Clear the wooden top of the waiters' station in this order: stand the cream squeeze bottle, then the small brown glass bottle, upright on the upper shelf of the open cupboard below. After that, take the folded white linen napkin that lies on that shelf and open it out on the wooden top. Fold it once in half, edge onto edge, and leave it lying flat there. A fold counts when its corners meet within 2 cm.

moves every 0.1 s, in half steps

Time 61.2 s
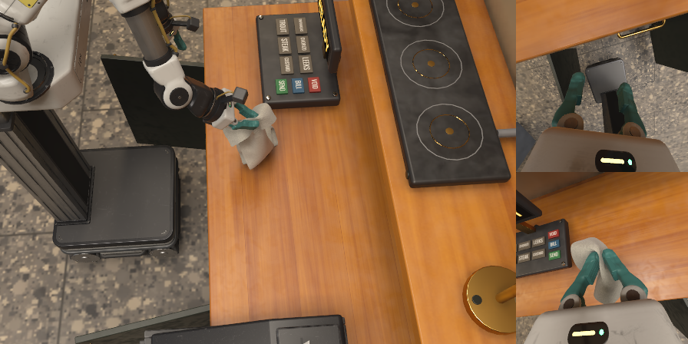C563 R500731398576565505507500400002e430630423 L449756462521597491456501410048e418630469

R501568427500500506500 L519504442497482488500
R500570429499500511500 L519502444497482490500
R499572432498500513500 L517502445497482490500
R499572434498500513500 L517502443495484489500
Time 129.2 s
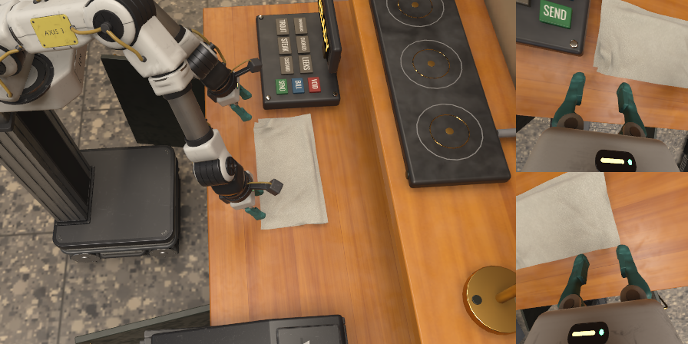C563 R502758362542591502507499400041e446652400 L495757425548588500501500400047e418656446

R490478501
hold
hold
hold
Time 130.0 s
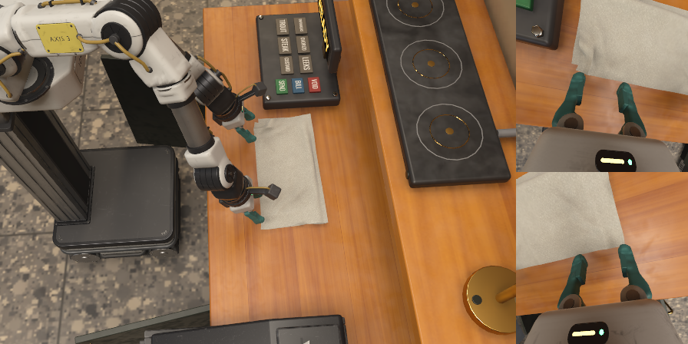C563 R502768363542591503507500400046e448658399 L498767414547588503506501400047e419670444

R504544505499502498500 L509550466
R502534508 L502544487
R499520504 L499528498
R499514502 L500518500498500501500
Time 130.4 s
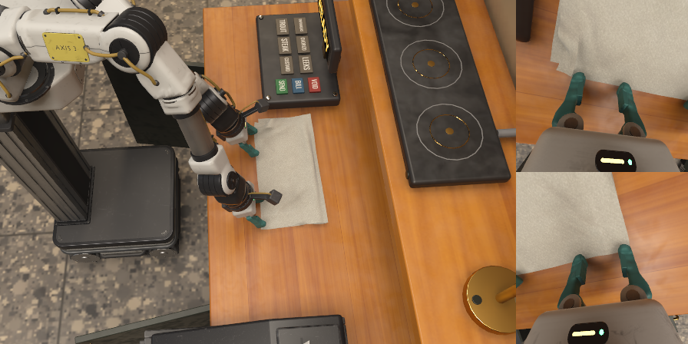C563 R503775364543590503506500400046e449664397 L499775410547588504507501400047e421684445

R500506500500500500500 L502506501
R504502501 L505502503
R509502502 L507500504
R511502503 L509500504
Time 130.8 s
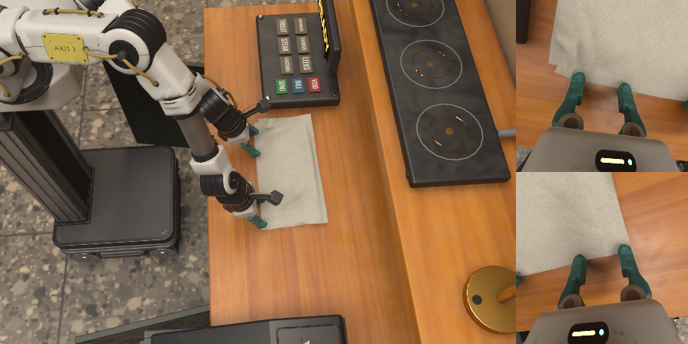C563 R503775364542591503506500400046e449665397 L500775410546588503507500400047e422686446

R511502503 L509500502
R513502502 L509500502500500500497
R511502503 L507500502
R507502502 L506500505
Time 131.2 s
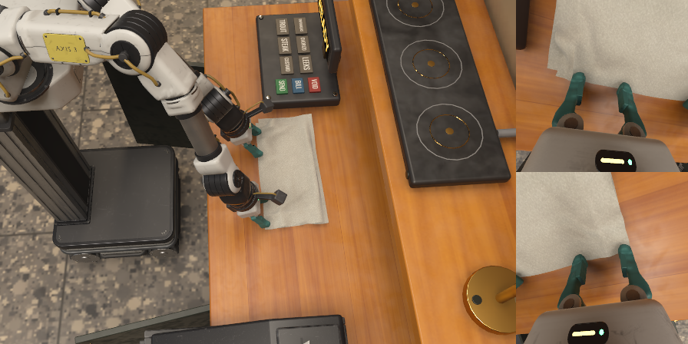C563 R505776364542591502506500400046e450666397 L501775410546589503506500400047e423688448

R504502501 L503500503499500498508
hold
hold
hold
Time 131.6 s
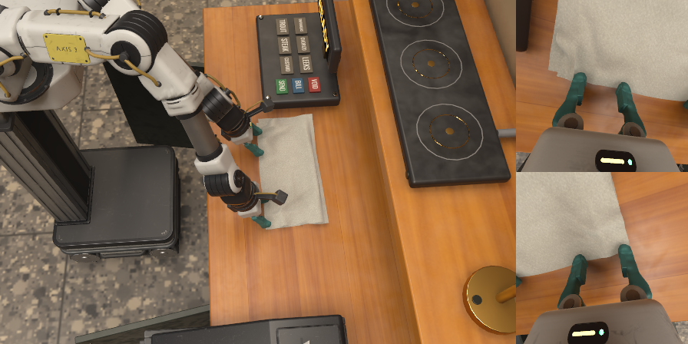C563 R506776364542591503506500400046e450666397 L502775411547588503506500400045e423688448

L500500500500500500500
hold
hold
hold
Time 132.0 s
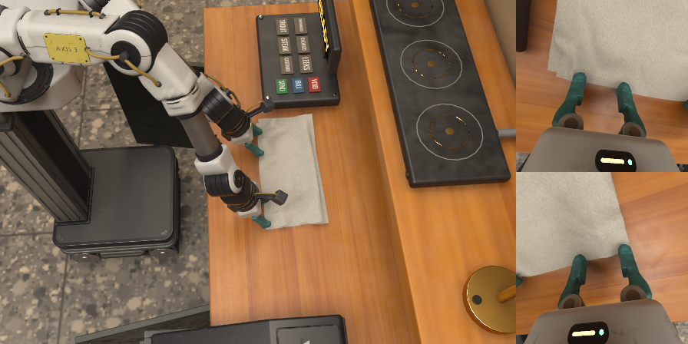C563 R506776364542591503506500400046e450666397 L502775410547588503506500400045e423688448

hold
R491462496500500500526 L492466507500500500527
R476424488 L482432516
R451408475e478416502 L461418532
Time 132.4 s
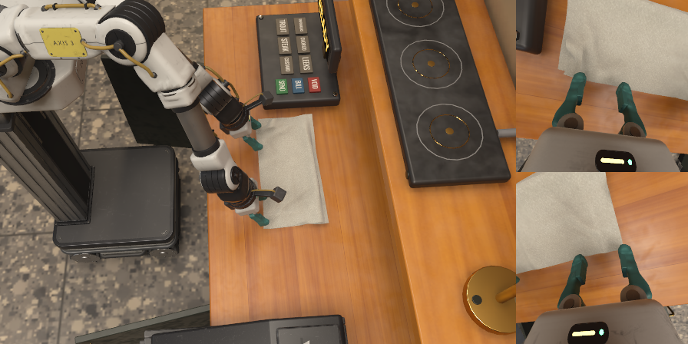C563 R503767362542591502506500400046e448660398 L500768412547588503506500400045e422678445

R427416465e474426495 L439430549
R417422460e470430490 L429436556
R415426460e465434487 L430440558
R419428459e463438486 L433442557
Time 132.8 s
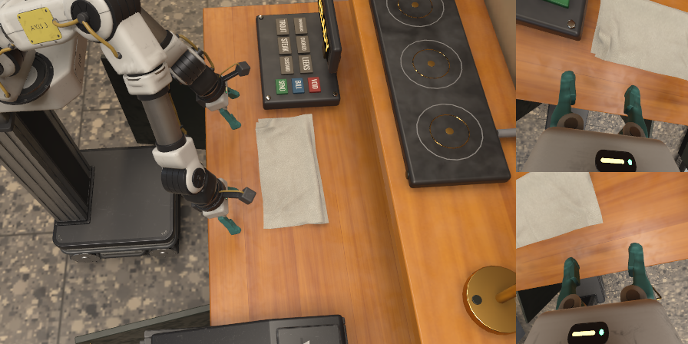C563 R487751354543590502506500400072e442644396 L487755423547588502506500400072e413655443

R424432462e463446488 L433444557
R449454475 L433444557
L437446554
L457466538
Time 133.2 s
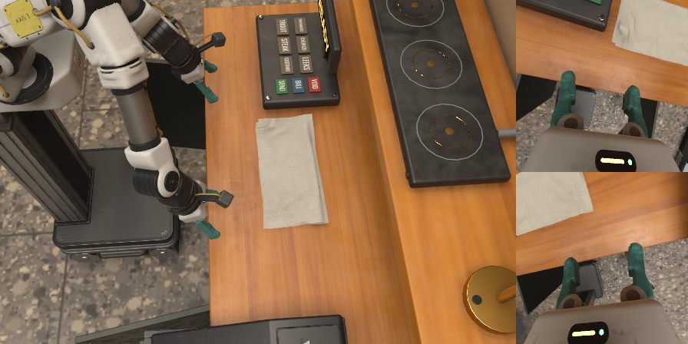C563 R479744350543590503506500400072e437636395 L475745433547588502506500400072e403639447

L482486516
L497498503
hold
hold
